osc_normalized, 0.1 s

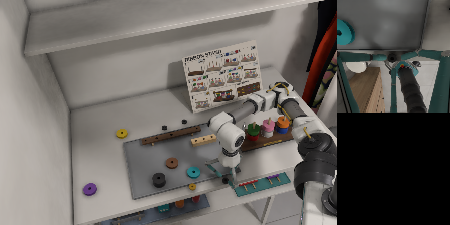R 345 -228 5, 0 0 -100, -99 -10 0, 42, tips 0 -27 167, 24 14 167, -24 13 167. Base. Camera 244 506 1133, 30 -65 -70, -93 -37 -7

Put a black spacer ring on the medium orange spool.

[-0.004, 0.003, 0.000, 0.000, 0.000, 0.000, 0.51, 0.000, 0.000, 0.000, 0.000, 0.000, 0.000, 0.000, 0.000, 0.000, 0.000, 0.000, 0.000]
